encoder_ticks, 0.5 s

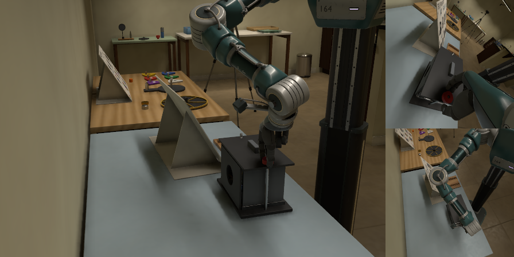R joints 67 15 -105 84 90 -98 -146, 386 -31 166, 0 1 -100, -76 -64 -1, 37, tips 15 21 125, 23 73 126, 6 73 125, -10 40 66, -21 39 60. Torso joints 902. Base. Camera 1208 411 575, -72 -61 -33, -64 77 -2
2814,2217,850,3006,3068,930,385,37,15,21,125,23,73,126,6,73,125,-10,40,66,-21,39,60,902,0,0,2048

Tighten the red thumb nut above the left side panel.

2831,2192,808,3041,3001,907,280,36,15,21,124,23,71,126,6,72,125,-10,40,66,-21,39,59,902,0,0,2048
